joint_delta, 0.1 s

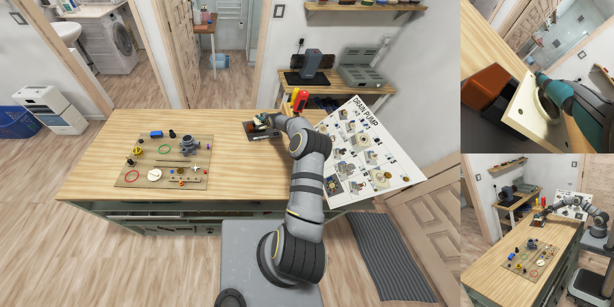R joints 17 61 19 66 -36 6 17, 717 -35 26, 22 1 -98, 98 3 22, 0, tips 54 80 67, 19 67 87, 4 71 93. Torso joints 594. Base. Head 0 53. Camera 18 158 678, 60 0 -80, 0 -100 0

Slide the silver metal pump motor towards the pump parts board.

R409423355602548458600500t500500500i500496498m500500500 B500500500 E501500
